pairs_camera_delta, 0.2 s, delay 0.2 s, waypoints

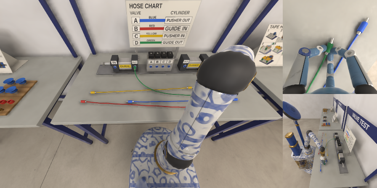R 491 -3 621, 33 52 79, 4 83 -56, 8, tips 0 -18 146, 5 6 143, -7 6 142. Base. Head 0 53. Camera 505, 0 -61 -79

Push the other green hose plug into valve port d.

position x=+0 y=-6 z=-8 rotation rx=-1.0 ry=-0.1 rz=-0.1 grip=-1 thumb thumb_x=+0 thumb_y=+24 thumb_z=-13 index index_x=-15 index_y=-16 index_z=-13 middle middle_x=+18 middle_y=-14 middle_z=-15 | base forward=+0 left=+0 turn_left=+0.0 | head pan=-0.1 tilt=-0.3
